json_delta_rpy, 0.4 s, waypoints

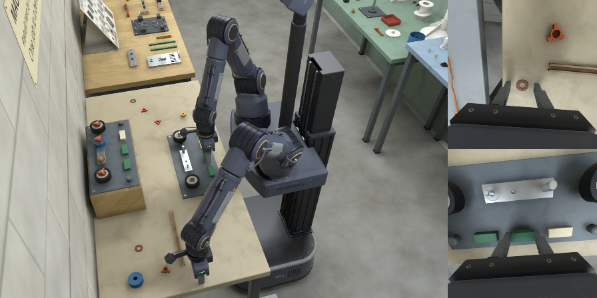R 301 -7 27, 0 0 -100, 0 -100 0, 49. L 447 496 17, 0 0 -100, 0 -100 0, 49. Camera 551 1184 1304, -18 -68 -71, -97 26 0

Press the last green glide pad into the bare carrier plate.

{"right": {"position": {"x": -0.3, "y": 0.1, "z": -2.2}, "grip": 0.36}, "left": {"position": {"x": -0.1, "y": -0.4, "z": -5.6}}}
